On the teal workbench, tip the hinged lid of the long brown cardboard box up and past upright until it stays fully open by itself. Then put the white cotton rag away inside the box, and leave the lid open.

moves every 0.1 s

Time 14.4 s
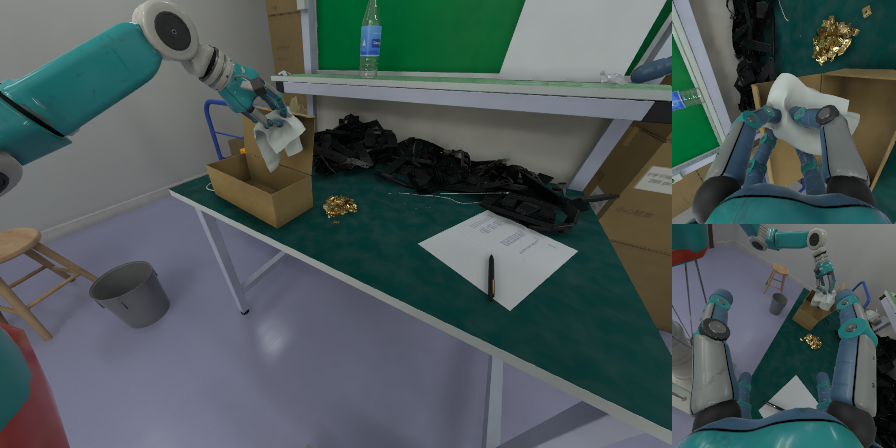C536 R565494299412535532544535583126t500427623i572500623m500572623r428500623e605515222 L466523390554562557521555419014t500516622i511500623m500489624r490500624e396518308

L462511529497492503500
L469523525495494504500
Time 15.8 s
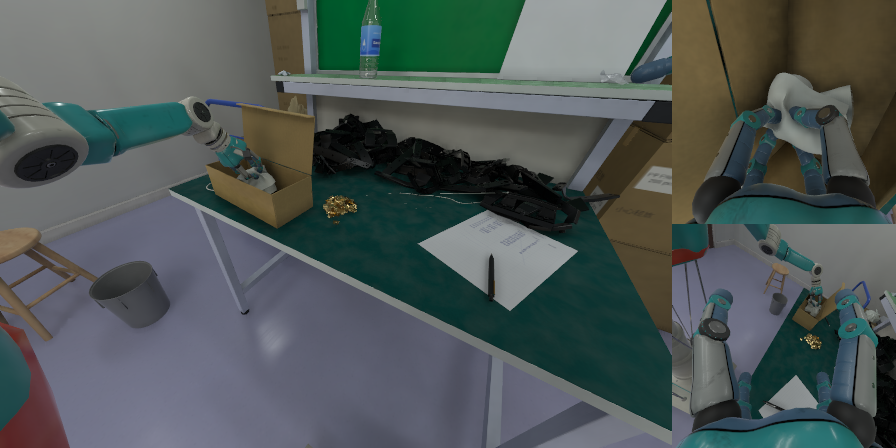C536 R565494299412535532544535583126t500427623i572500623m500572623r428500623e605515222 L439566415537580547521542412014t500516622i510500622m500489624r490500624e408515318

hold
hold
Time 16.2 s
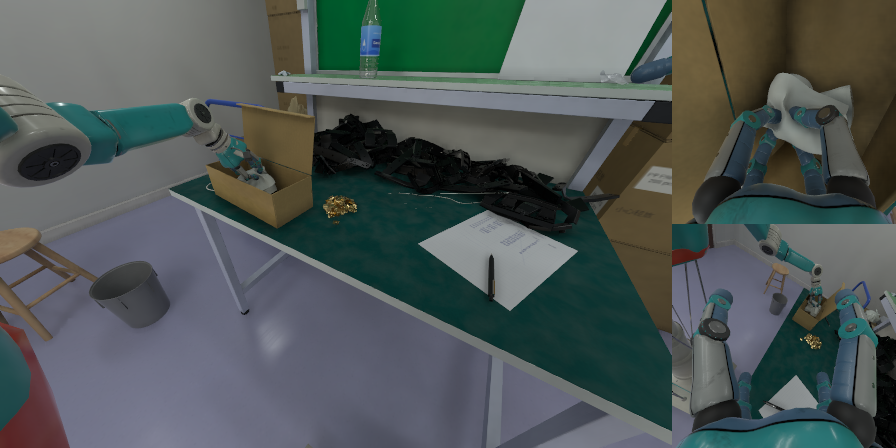C536 R565494299412535532544535583126t500427623i572500623m500572623r428500623e605515222 L439566415537580547521542412014t500516622i510500622m500489624r490500624e409515319

L499497500t500471479i460500462m500542459r541500460
L499493499t500481487i471500477m500530474r529500475
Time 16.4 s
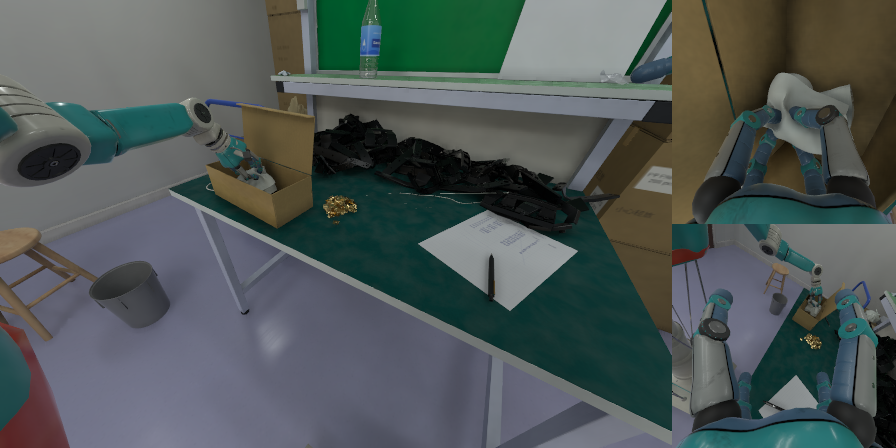C536 R565494299412535532544535583126t500427623i572500623m500572623r428500623e605515222 L439566415537580547521542412014t500516622i510500623m500489624r490500624e409514319

L500482498501500499500t500504498i500500496m500502494r500500494
L499470496502500498500t500521500i526500500m500475499r474500499
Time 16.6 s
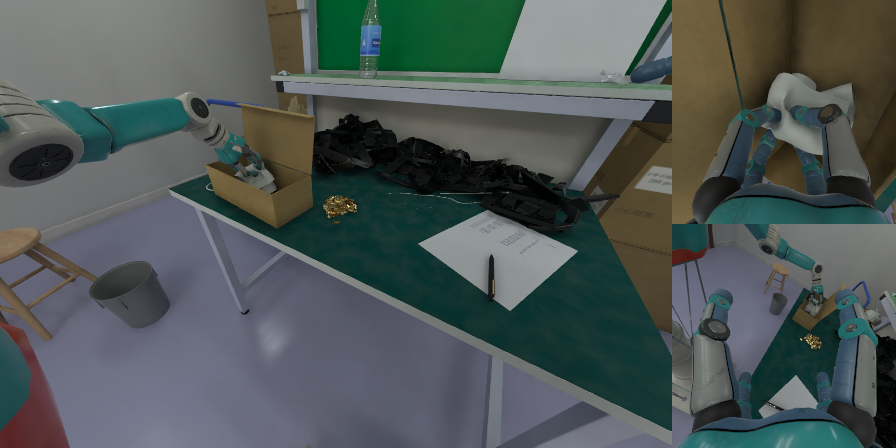C536 R565494299412535532544535583126t500427623i572500623m500572623r428500623e605515222 L439562415538579548521543412020t500520622i513500622m500486623r487500623e407514318

L498458494504499497500t500524501i530500500m500471499r470500499
L498450491505500496500t500523501i532500500m500470499r469500499
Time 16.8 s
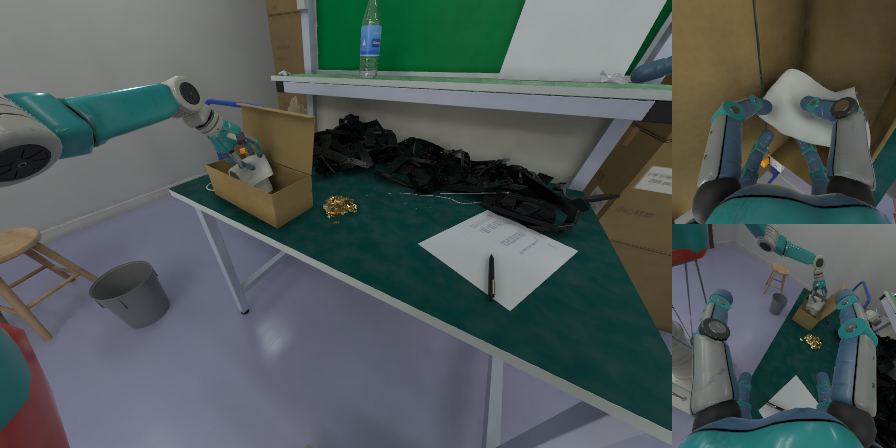C536 R565494299412535532544535583126t500427623i572500623m500572623r428500623e605515222 L439552413539577551522546414054t500536623i532500623m500468623r468500623e402514316

L494449485506500495500t500510501i516500501m500484500r483500500
L489453478507500494500t500501500i505500500m500495500r495500500
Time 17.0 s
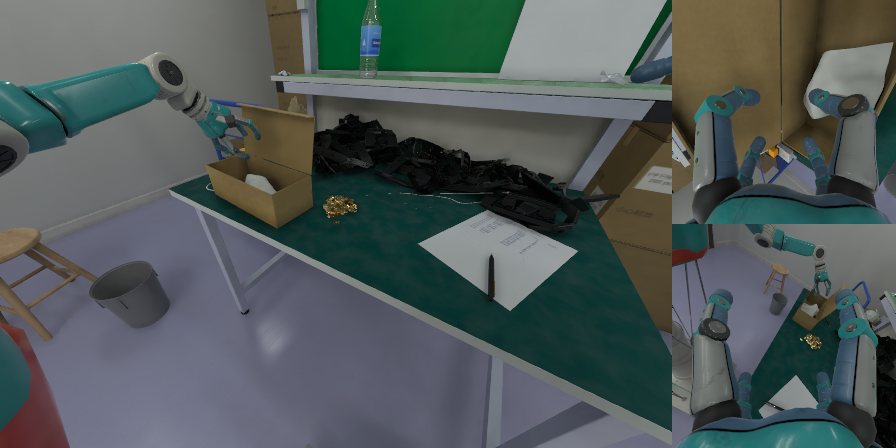C536 R565494299412535532544535583126t500427623i572500623m500572623r428500623e604515222 L437541410542573554524549416072t500543623i543500623m500458623r457500622e396513313

L484460471508500494500i498500501m500501501r502500501e463498470
L482466468509500493500t500497500m500503500
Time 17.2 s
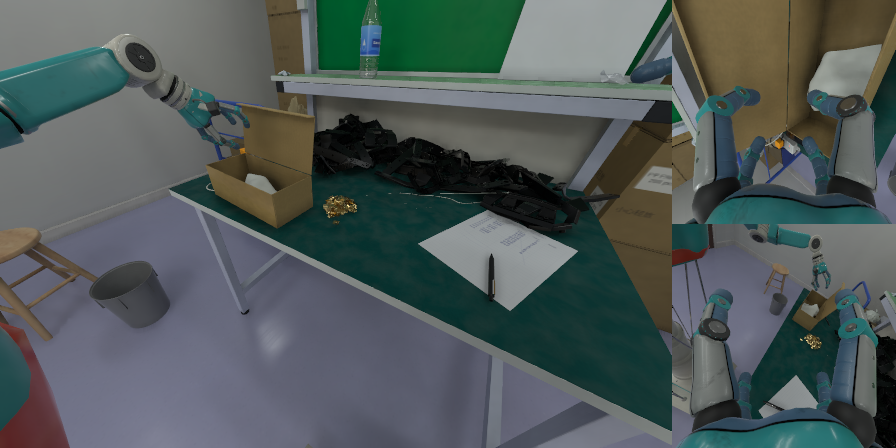C536 R565494299412535532544535583126t500427623i572500623m500572623r428500623e605515222 L434533403545567559527553419069t500541623i541500623m500459623r459500623e388512306

L485474473507500494500m500502500
L490482482505500496500
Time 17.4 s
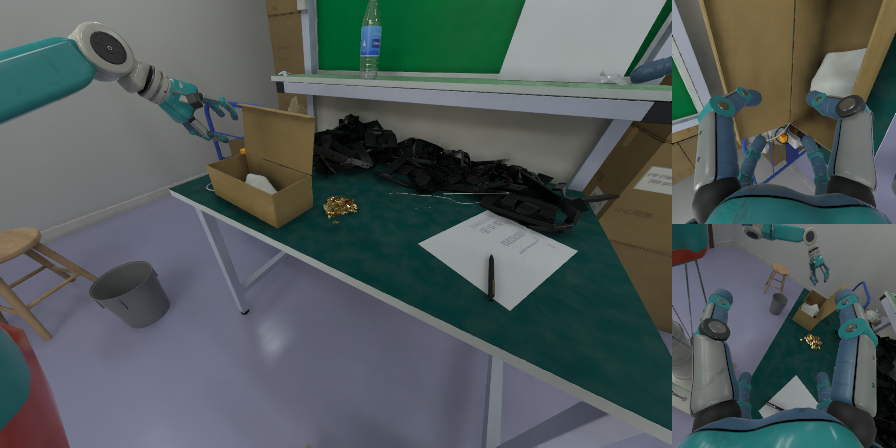C536 R565494299412535532544535583126t500427623i572500623m500572623r428500623e605515222 L431528398548562562529555422066t500540623i540500623m500460623r460500623e382513300

L495489491
L498496497501501499500
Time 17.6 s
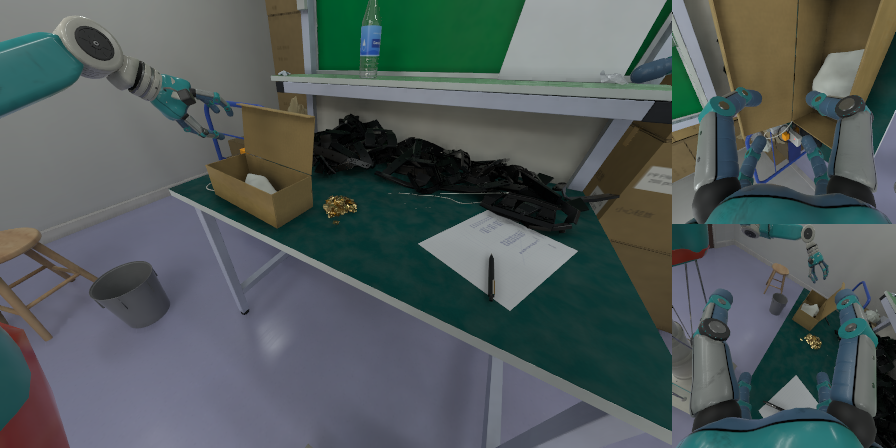C536 R565494299412535532544535583126t500427623i572500623m500572623r428500623e605515222 L430527396549561563529556423066t500540623i540500623m500460623r460500623e380513297

hold
hold
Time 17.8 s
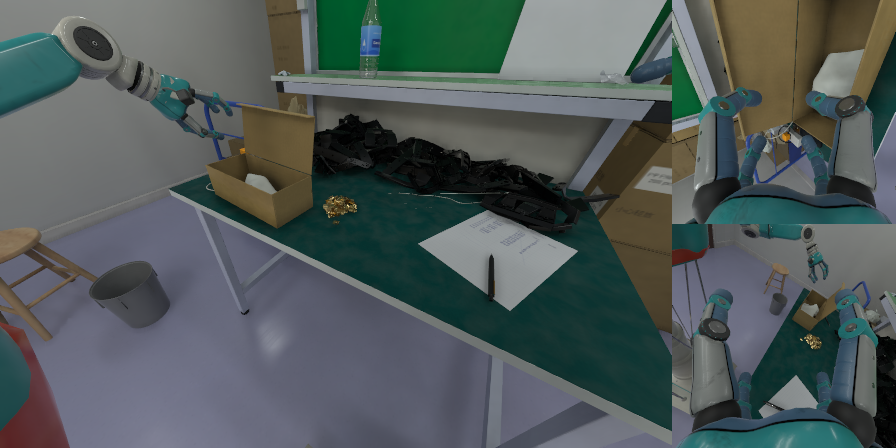C536 R565494299412535532544535583126t500427623i572500623m500572623r428500623e605515222 L430527396549560563529556423066t500540623i540500623m500460623r460500623e380513297

hold
hold
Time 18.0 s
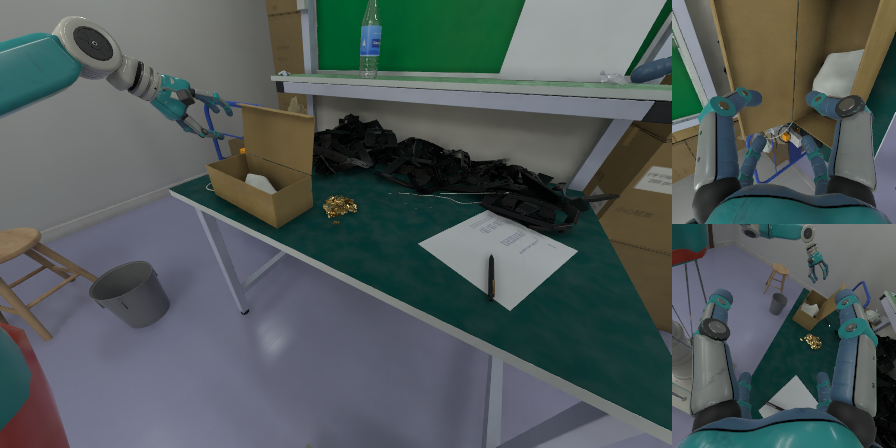C536 R565494299412535532544535583126t500427623i572500623m500572623r428500623e605515222 L430527396549560563529556423066t500540623i540500623m500460623r460500623e380513297

L500499499
hold
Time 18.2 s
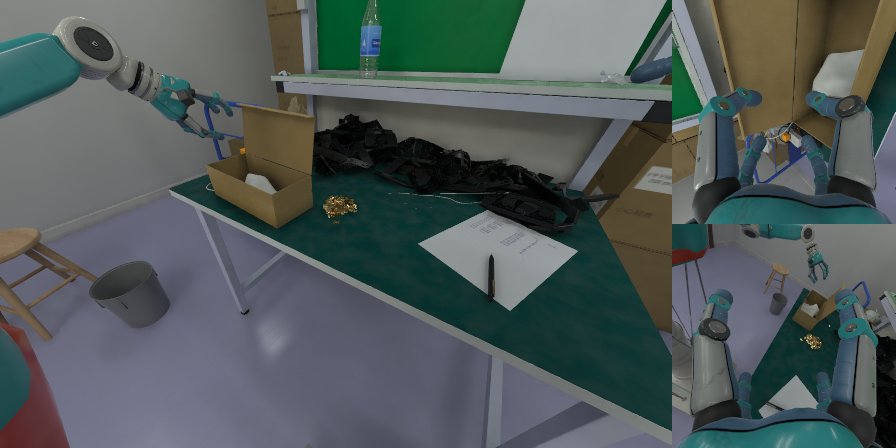C536 R565494299412535532544535583126t500427623i572500623m500572623r428500623e605515222 L430527396549561563529556423066t500540623i540500623m500460623r460500623e380513297

L500499499
hold
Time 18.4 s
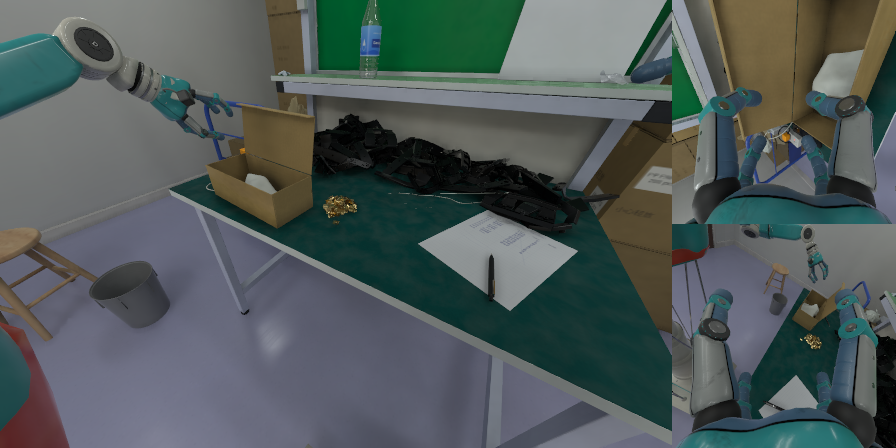C536 R565494299412535532544535583126t500427623i572500623m500572623r428500623e605515222 L430527396549561563529556423066t500540623i540500623m500460623r460500623e380513297

hold
hold
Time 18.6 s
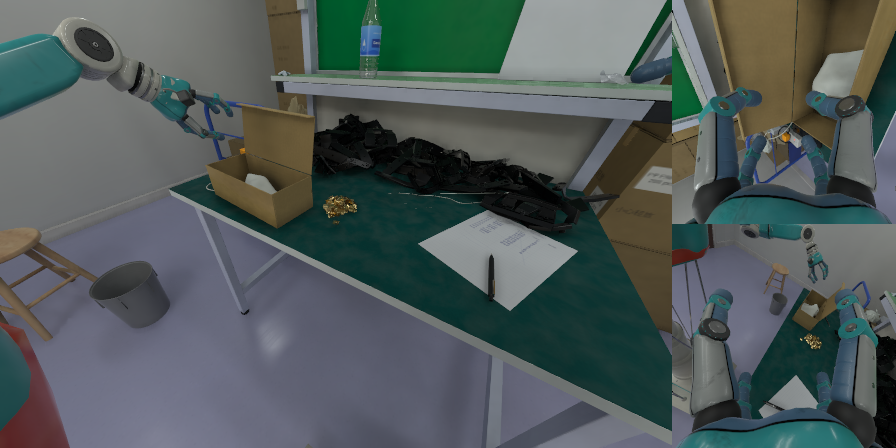C536 R565494299412535532544535583126t500427623i572500623m500572623r428500623e605515222 L430527396549561563529556423066t500540623i540500623m500460623r460500623e380513297

hold
hold
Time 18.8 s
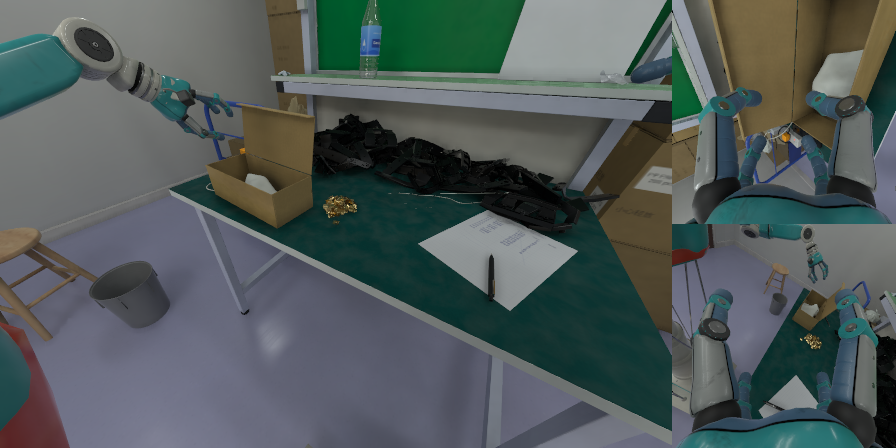C536 R565494299412535532544535583126t500427623i572500623m500572623r428500623e605515222 L430527396549561563529556423066t500540623i540500623m500460623r460500623e380513297

hold
hold
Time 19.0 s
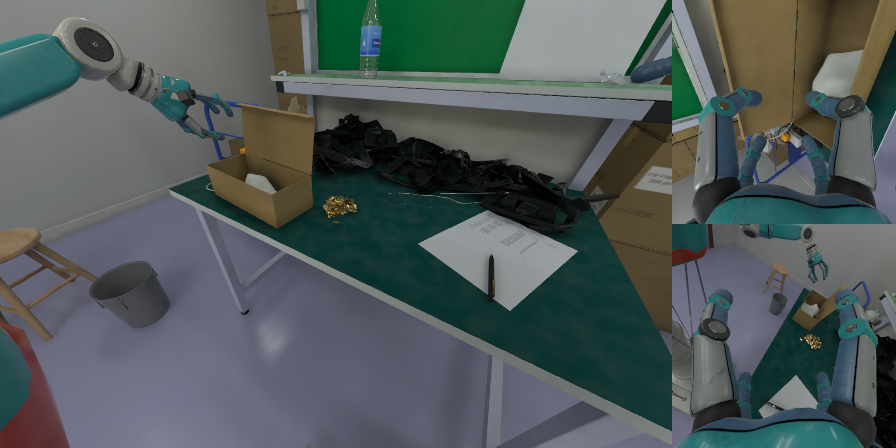C536 R565494299412535532544535583126t500427623i572500623m500572623r428500623e605515222 L430527396549561563529556423066t500540623i540500623m500460623r460500623e380513297

hold
hold
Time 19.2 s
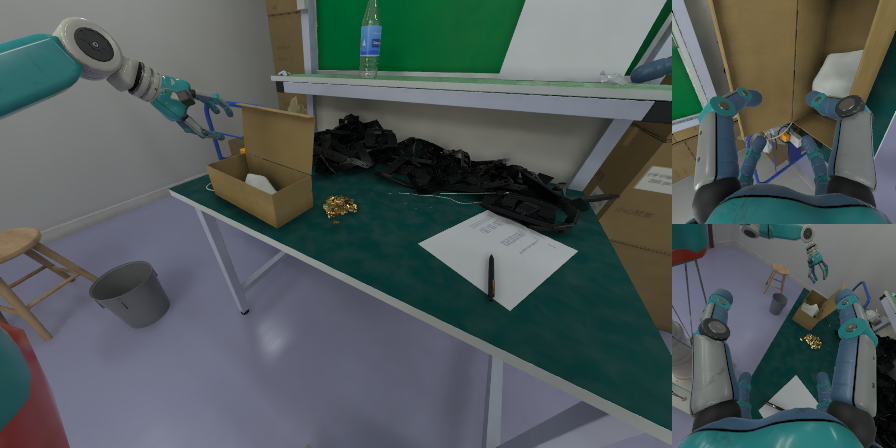C536 R565494299412535532544535583126t500427623i572500623m500572623r428500623e605515222 L430527396549561563529556423066t500540623i540500623m500460623r460500623e380513297

hold
hold
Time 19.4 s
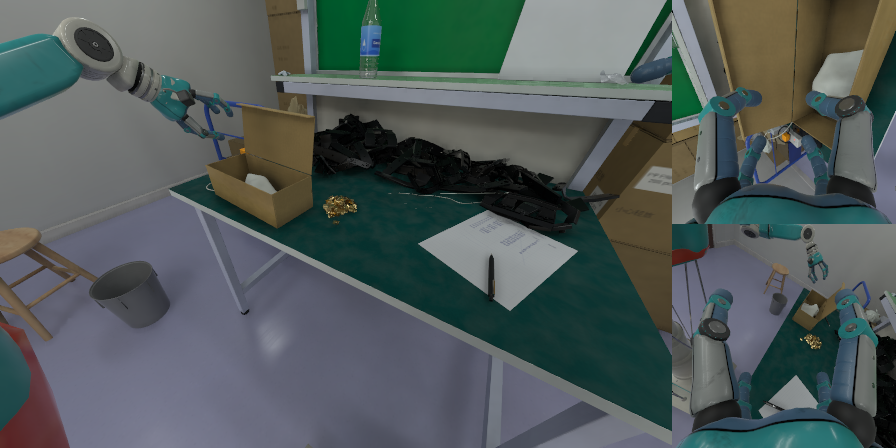C536 R565494299412535532544535583126t500427623i572500623m500572623r428500623e605515222 L430527396549561563529556423066t500540623i540500623m500460623r460500623e380513297

hold
hold
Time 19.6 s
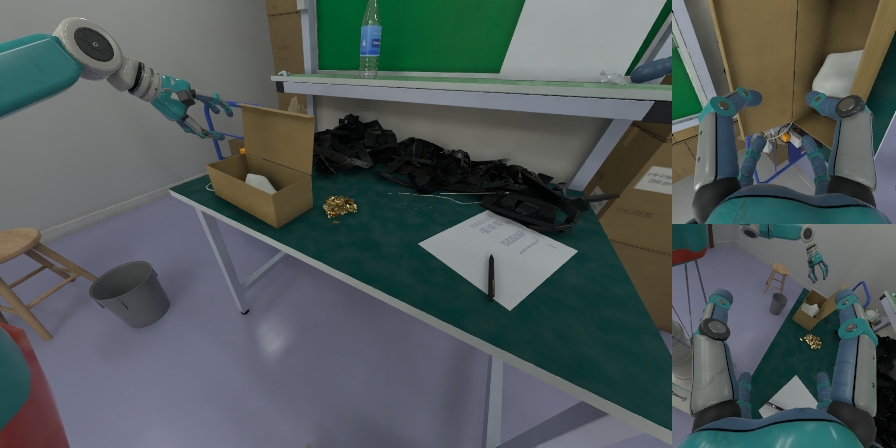C536 R565494299412535532544535583126t500427623i572500623m500572623r428500623e605515222 L430527396549561563529556423066t500540623i540500623m500460623r460500623e380513297

hold
hold
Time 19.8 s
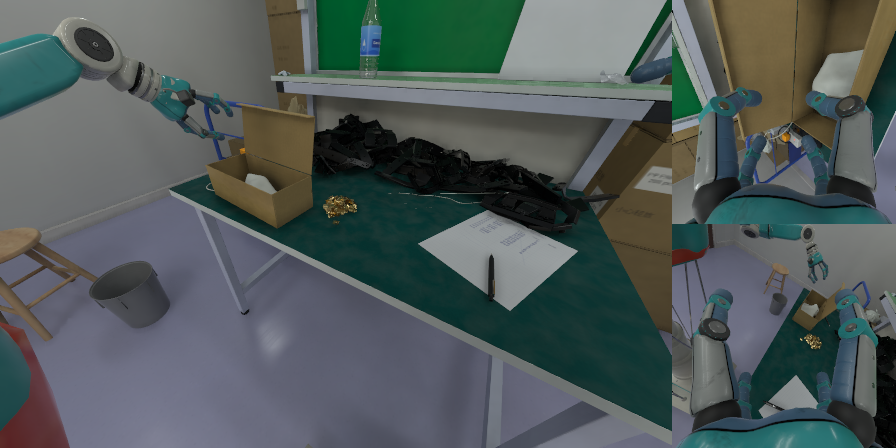C536 R565494299412535532544535583126t500427623i572500623m500572623r428500623e605515222 L430527396549561563529556423066t500540623i540500623m500460623r460500623e380513297

done
